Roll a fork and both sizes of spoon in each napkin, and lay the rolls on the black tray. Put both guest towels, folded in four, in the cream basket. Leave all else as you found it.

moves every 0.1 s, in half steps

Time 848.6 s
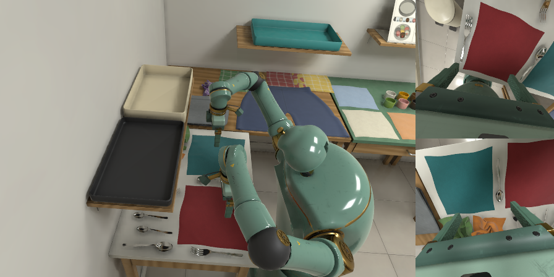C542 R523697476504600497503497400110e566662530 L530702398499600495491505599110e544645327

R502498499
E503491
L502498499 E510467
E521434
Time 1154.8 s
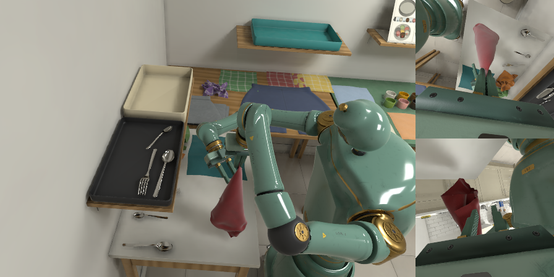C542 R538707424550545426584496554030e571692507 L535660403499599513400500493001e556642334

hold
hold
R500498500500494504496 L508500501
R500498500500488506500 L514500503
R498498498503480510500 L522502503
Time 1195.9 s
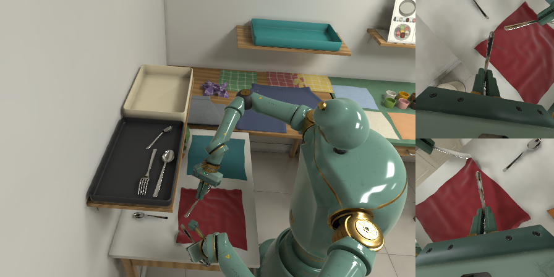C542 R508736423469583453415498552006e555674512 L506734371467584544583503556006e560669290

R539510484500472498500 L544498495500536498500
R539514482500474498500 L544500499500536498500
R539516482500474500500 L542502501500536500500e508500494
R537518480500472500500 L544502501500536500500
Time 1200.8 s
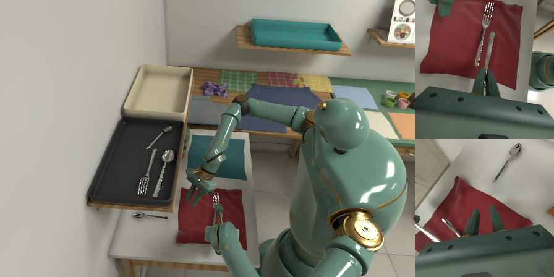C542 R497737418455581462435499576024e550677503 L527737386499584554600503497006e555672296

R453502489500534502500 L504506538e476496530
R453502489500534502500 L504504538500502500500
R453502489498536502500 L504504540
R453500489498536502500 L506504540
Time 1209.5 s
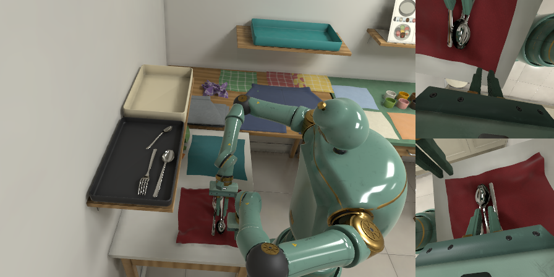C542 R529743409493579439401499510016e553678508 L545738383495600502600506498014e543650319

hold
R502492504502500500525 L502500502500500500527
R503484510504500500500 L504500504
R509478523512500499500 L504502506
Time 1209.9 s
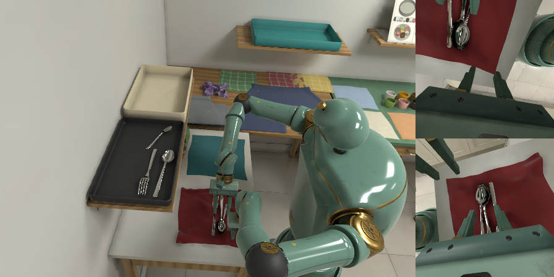C542 R530741411493580441400499510041e553677508 L546738383495600502600505498041e543650320

R518478535520500499500 L505504510
R527486544526498498500 L503504512
R533492550530498498500 L503502514
R537496550534498498500 L505502514
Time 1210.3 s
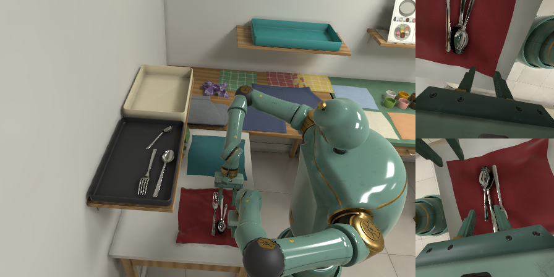C542 R536739421494590457400498509041e553668510 L546739386495600502600505499041e542651322

R537496548534498496500 L505504516
R535502546534500496500 L505506516
R535510546534500498500 L505508518
R536520538534498498500e484468461 L505514520
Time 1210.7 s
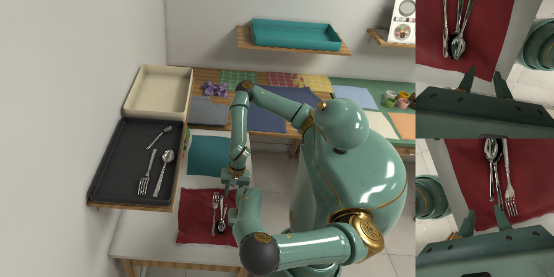C542 R543740430496598480400497508041e553660507 L547741389495600502600505498041e540652326

R534526528534498498500 L503520520
R523530519526500498500 L503524516
R515530511516500499500 L503522512500500500500
R510524505508500500500 L504518506
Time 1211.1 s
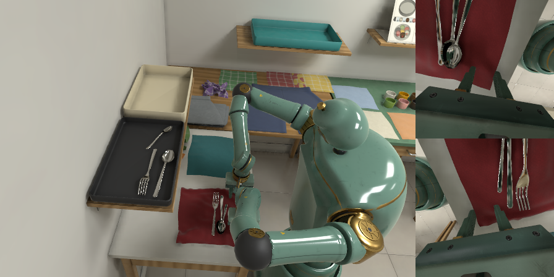C542 R547747433497600496400497507041e549658499 L548746393495600502600505498041e538655331

R506514502 L502514502
R502506500
hold
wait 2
R500502498 L502502500
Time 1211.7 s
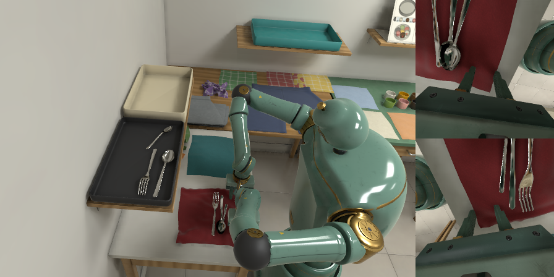C542 R548748434497600497400497507041e548659498 L548747393495600502600505498041e538657332

R500506498 L502506502
R502510500 L500510502
R504512502 L500512500
R502510500 L500512500
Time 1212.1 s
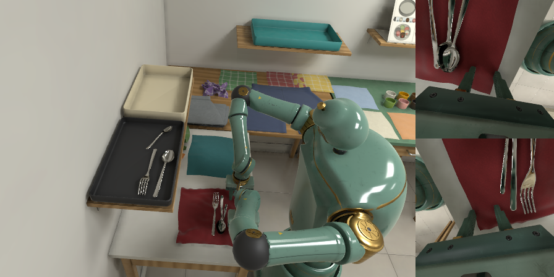C542 R548750433497600497400497507041e548661498 L548749393495600502600505498041e538658332

R500506500 L498508500
hold
hold
R494502500500500500493 L492504500500500500493
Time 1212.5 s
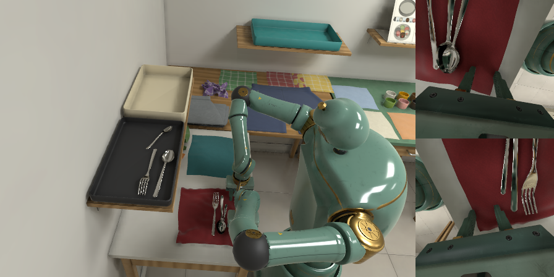C542 R548751433497600497400497507041e548661498 L548750393495600502600505498041e538659332

R490504501 L488504501
R490504501500500500493 L490504501
L496504500500500500493
hold
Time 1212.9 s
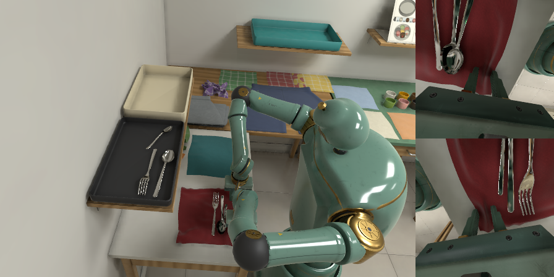C542 R546751433497600496400498507027e548661498 L546750393495600502600505498027e538659332

hold
hold
hold
R492504500500500500493 L494504500500500500493
R486504501 L488504501
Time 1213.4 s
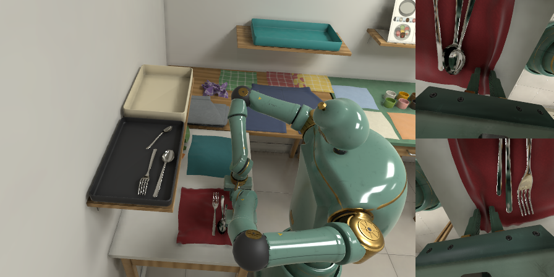C542 R546751433497600496400498507020e548661498 L545750393495600502600505499020e538659332

R490504501500500500493 L490504501500500500493
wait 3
R498504500
hold
hold
R494504500500500502495 L494504500500500500495
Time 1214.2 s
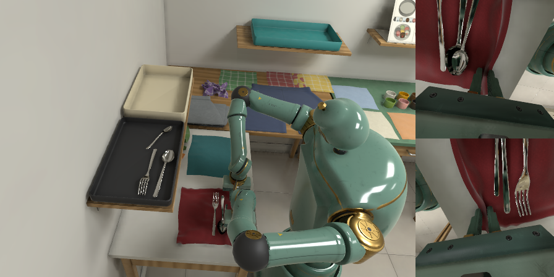C542 R545751433497600496400498507014e548661498 L544750393495600502600505498013e538659332

R492504500 L490504501
R492504500500502500497 L492504500500500500497
hold
R498504500500500500497 L500504498500500502497
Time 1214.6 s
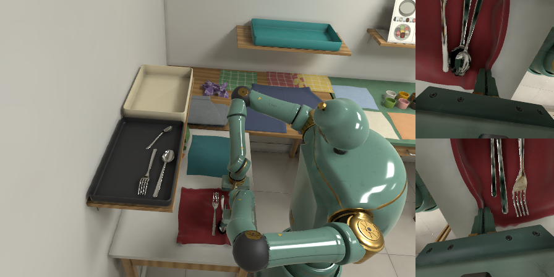C542 R544751433497600496400497508002e548661497 L543750394495600502600505499002e537659332

hold
hold
R500496502500500500504 L500496500500500500504
R500488502 L500488500
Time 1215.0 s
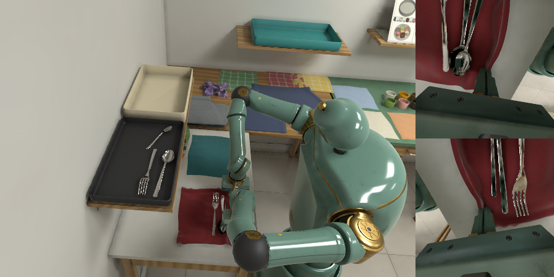C542 R544751433497600496400498507002e548661498 L543750393495600502600505499002e538659332

R498472500 L498472500500500498500
R496460498502500496500 L494462500498500494500
R488460499501500488500 L486460499497500488500
R480464501499500480500 L476464499499500480500
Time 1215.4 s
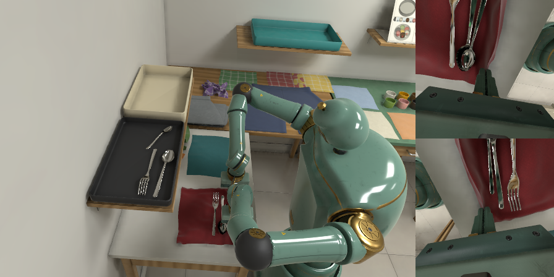C542 R542743433501600497400501507002e549657498 L541743393499600501600501498002e539655331

R472472504498500474500 L468470502498500474500
R464480504498500472500 L462476504498500472500
R462486500498500472500 L460486502498500472500
R462492498498500472500 L460494502498500472500
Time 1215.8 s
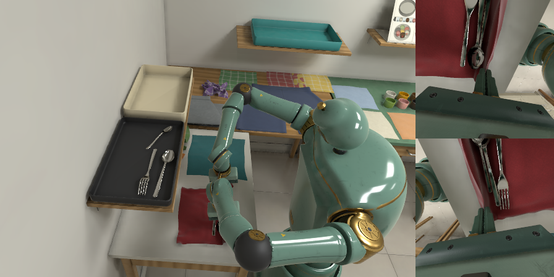C542 R536739434518598496402519507002e548658497 L534738394516599500599484499002e538657331

R464500500498500474500 L462502502500500474500
R466508502499500478500 L464506502501500478500
R474510504499500482500 L474508502499500484500
R482506501499500488500 L484506499499500490500
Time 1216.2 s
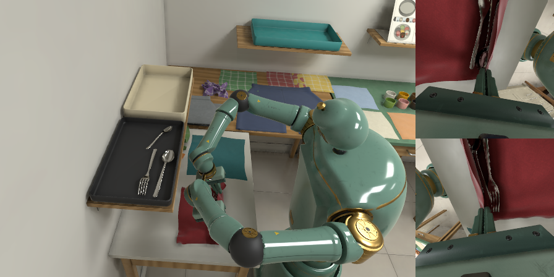C542 R527740434537593495408538507002e545662490 L525738394535594500594465498002e536663336

R492504500 L492504498500500494500
hold
hold
hold
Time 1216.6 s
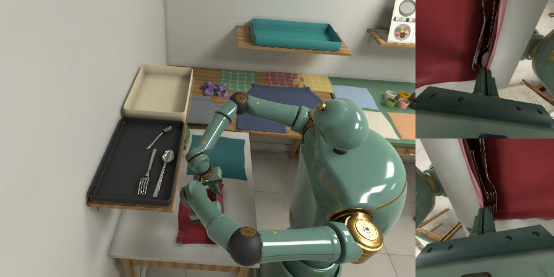C542 R526740434540592495409540507002e544663489 L524739394538593500593462498002e536665337

hold
hold
R500500502
hold
R500500500
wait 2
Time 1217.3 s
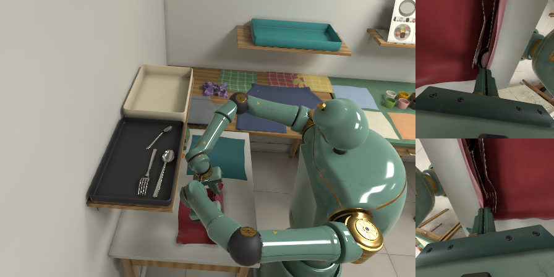C542 R526741434539592495409540507002e544663489 L524739394538593500593462499002e536665337

R496500500 L498502500
R492502500 L494504500
R486506501 L486508503e498516508
R480508501 L480510503e498524508
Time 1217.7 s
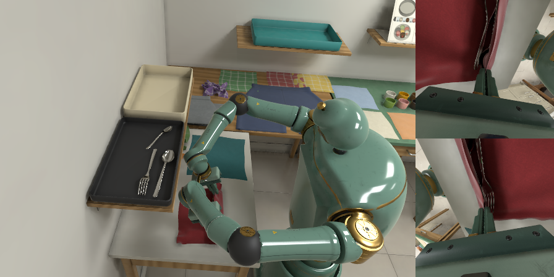C542 R524741434540592495409540507002e544664488 L523740394538593500593462498002e536666338

R480510501500500502500 L480512503498500502500e498524508
R482512501 L482512501498500504500e498520506
R486508501500500504500 L486510499500500504500
R492504500 L490506499
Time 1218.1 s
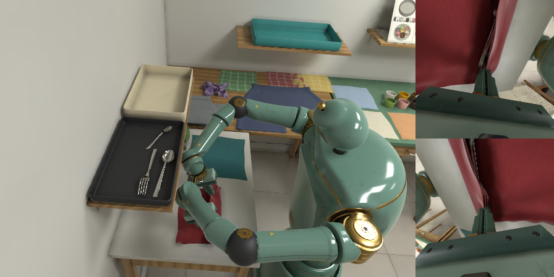C542 R520743435538592495408539507002e543666485 L519743394536593499593464499002e535670340

hold
hold
hold
L500500500
R500498500500500500515 L500500500500500500514
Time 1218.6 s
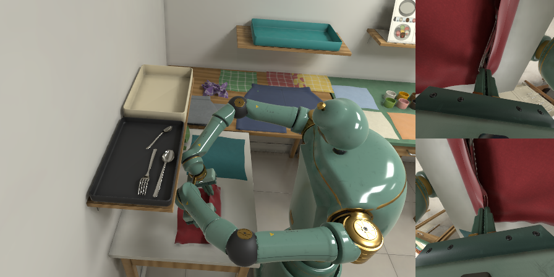C542 R520744435538592495408538507002e543666485 L518743394536593500593464499002e535671340

R500500500500500500514
hold
hold
R502498500
hold
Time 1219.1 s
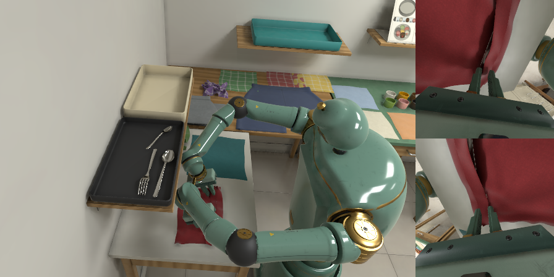C542 R520744435538592495408538507016e543666485 L518743394536593500593464499016e535671340

hold
hold
R494496500500500504525 L496496500500500504525
R486492501500500508500 L488492501500500508500
R476492501501500514500 L474492502501500516500
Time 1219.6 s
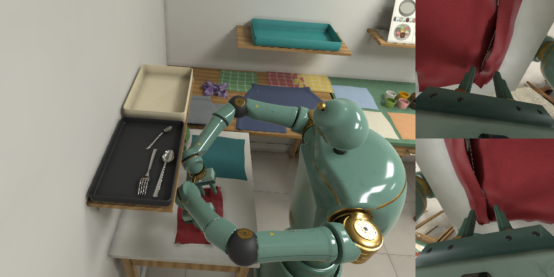C542 R518743435534594495406535507041e543665485 L516742394532595500595468498041e535670340

R464494502501500522500 L460494502501500522500
R450500503502500528500 L450500505502500528500
R444506501502500530500 L446508505502500530500
R444512501502500528500 L446512505502500528500
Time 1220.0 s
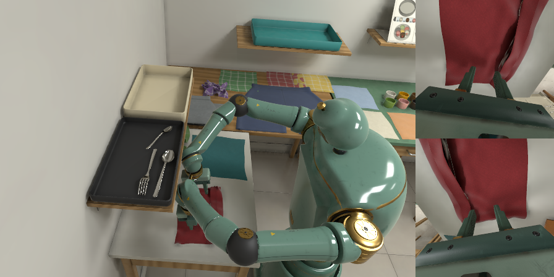C542 R507744435515599496402516508041e544663485 L506743395513599501599487498041e535669340

R446514503502500526500 L448514503502500526500
R448518507501500522500 L450514503501500522500
R450518507501500520500 L452514503501500520500
R460516504501500514500 L462512502501500516500
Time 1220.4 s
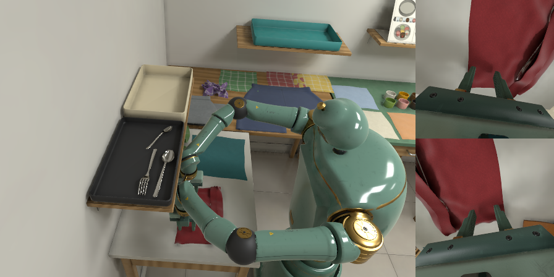C542 R496747436500600497400501508041e543666484 L495746396498600502600502498041e535672341

R472510502501500510500 L476508501501500510500
R488504501 L490504501500500506500
R496500500
hold
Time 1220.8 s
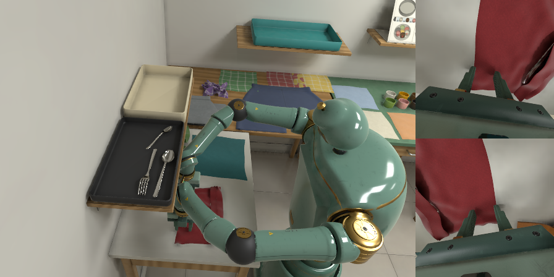C542 R493749436497600497400498508041e543667483 L493747396495600502600505498041e535673342

hold
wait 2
R502500500 L500502500
R502502500 L500506500
R500508500 L502510500
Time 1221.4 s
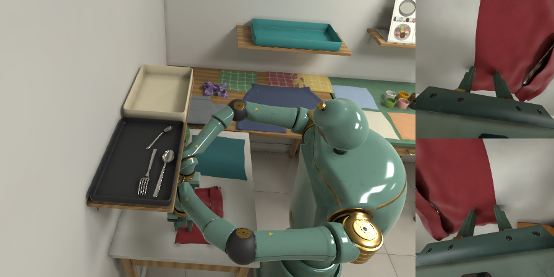C542 R493749436497600497400498508041e543667483 L493748396495600502600505498041e535673342

R500510500500498502500 L502510500
R502508498 L502510498
R502504498500500500500 L502508498e500498504
hold
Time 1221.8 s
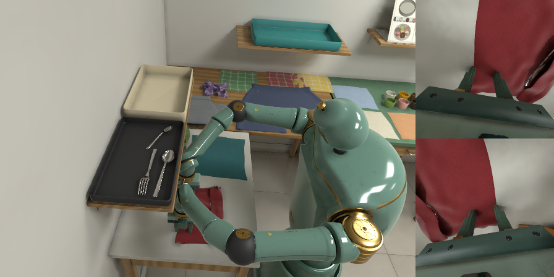C542 R493751436497600497400497507041e543668482 L493750396495600502600505498041e535674342

hold
hold
hold
R508500500500500500493 L508504498500500500493
R514500499 L514502497
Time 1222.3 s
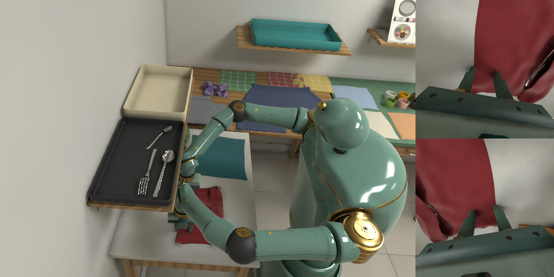C542 R494751436497600497400497507034e543668482 L493750396494600502600506498034e535673342

R512500499500500500493 L514502497500500500493
hold
hold
hold
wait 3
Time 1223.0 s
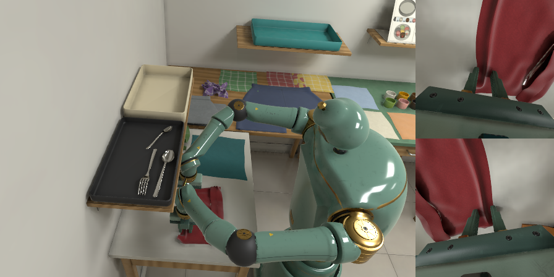C542 R495751436497600497400497507027e543668483 L495750395494600502600506498027e535673341

R508500500500500500493 L508504500498500498493
R514500499 L514504499
L512504499500500500493
R504500500500500500504
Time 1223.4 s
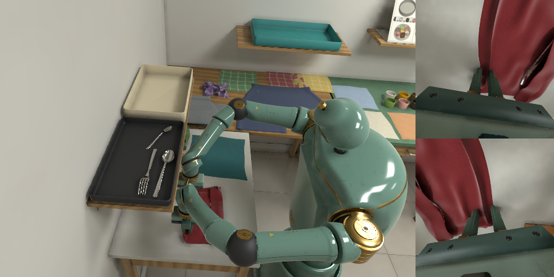C542 R497751436497600497400497507026e543667484 L497750395494600502600506498014e536672340

L504504500500500500497
R500500502500500500493
hold
R500500500500500500496 L502504500500500498500
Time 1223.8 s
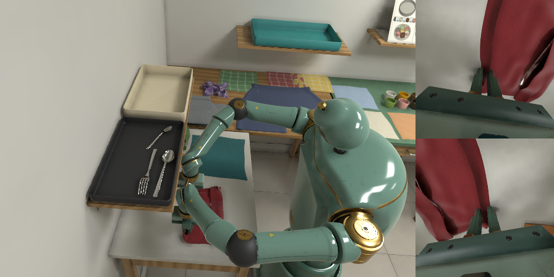C542 R497751436497600497400497507012e543667484 L497750395494600502600506498011e536672340

hold
hold
L502504500500500500505
R502500500500500500495 L504504500500500500496
R506500500 L508504498
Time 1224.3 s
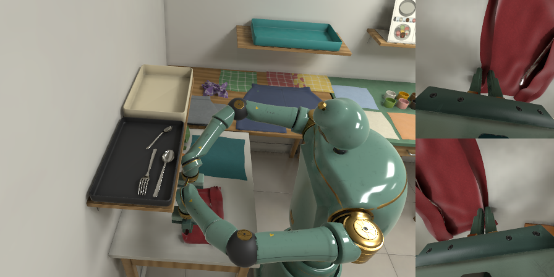C542 R497751436497600497400497507005e543667484 L497750396494600502600506498006e536672340

R508500500500500500497 L510504497500500498497
R508500500
hold
hold
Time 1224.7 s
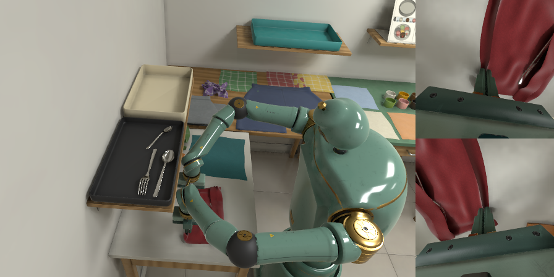C542 R498751436497600497400497507002e543667485 L498750395495600502600505498002e536672339

R500500500 L504504500500500500497
R500500500500500500504 L504504500500500500504
hold
hold
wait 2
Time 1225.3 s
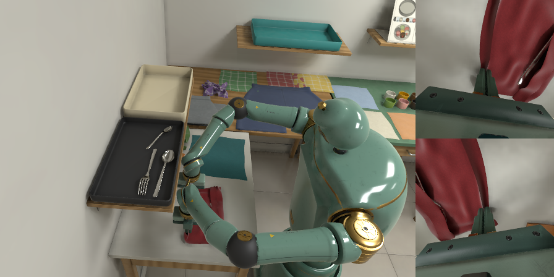C542 R498751436497600497400497507002e543667485 L498750395494600502600506498002e536672339

R504490500500500502500 L506494498500500502500
R508478500500500506500 L508482498500500504500
R512462499501500510500 L510464497501500510500
R516452501501500512500 L514452497501500512500
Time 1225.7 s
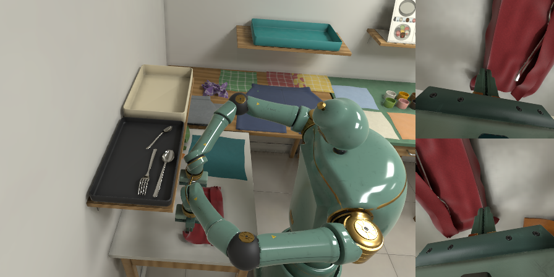C542 R499747436493600497401493507002e544663488 L499746395491600502600509498002e536669336

R522448501501500514500 L520448499501500514500
R528450498501500516500 L526452500499500516500
R536452496501500516500 L532454500499500516500
R542456495501500514500 L538456500501500514500
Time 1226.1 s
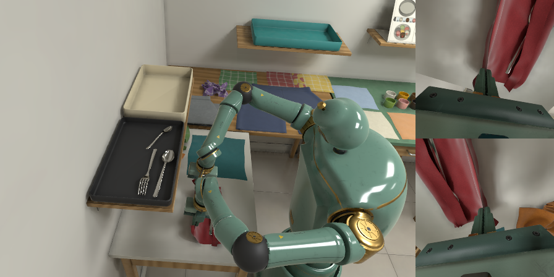C542 R505736435481598497402481507002e548654493 L504736395479598502598521498002e538659331

R546464497501500512500e517460515 L546462497501500514500
R550470499501500512500 L552470495501500512500
R554476499501500512500 L554476497501500512500
R558484496501500512500 L554484499501500512500
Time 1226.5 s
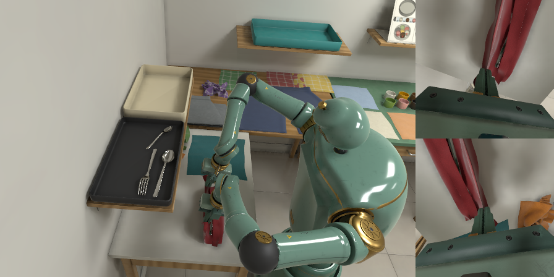C542 R517729435470595498405470507002e551646497 L516729394468595503595532498002e540652327

R556494495501500512500 L554494499501500512500
R554502495501500512500 L554506497501500512500
R552512497501500512500 L552514497501500512500e501484514
R550520499501500512500 L550518499501500512500e497492522
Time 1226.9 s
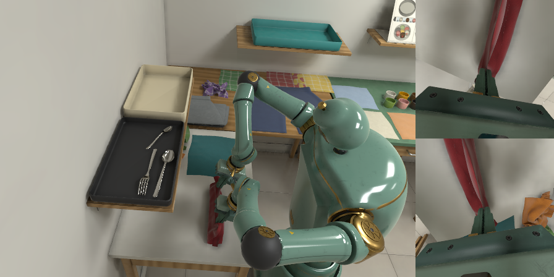C542 R528730434461592498408462507002e552644498 L527731394459591504591541499002e541648328

R544526499501500510500 L544526499499500510500
R536528498502500508500 L536532496498500508500
R526524498502500508500 L528526496500500506500
R518516499500500506500 L518516497500500506500
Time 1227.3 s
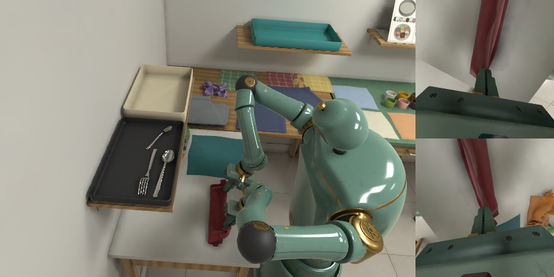C542 R535735434456590499410456506002e550646494 L534736393454589504589546499002e539650333

R510508501 L510506497
L504502500
hold
hold
hold
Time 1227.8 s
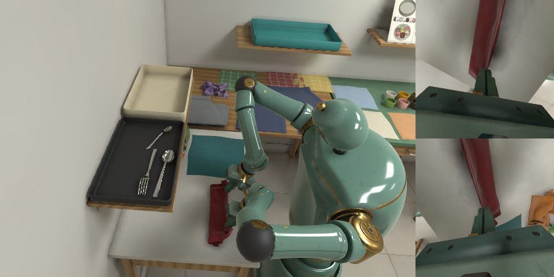C542 R536736434455589499411455506002e550647494 L535737393453588504588547499002e539650334

hold
hold
hold
hold
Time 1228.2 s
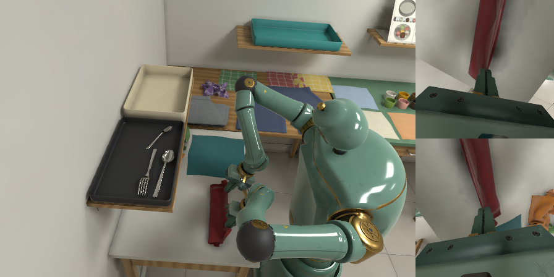C542 R536736434455589499411455506002e550647494 L535737393453588504588547499002e539650334

hold
hold
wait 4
R504508500 L504504500
R508518502500500502500 L508512500
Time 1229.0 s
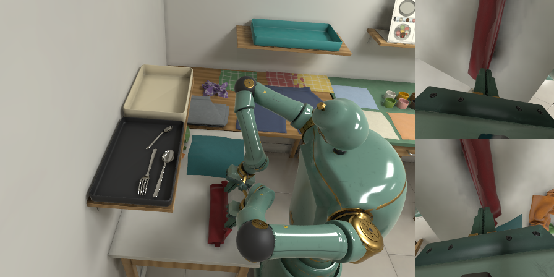C542 R536737434455589499411455506002e549647493 L535737393453588504588547499002e539651334

R512528501e491514481 L512526499500500502500
R516534499500500504500e487520479 L514536497
R512536497e487530479 L510538497500500502500
R506534498e489530485 L504534500500500502500
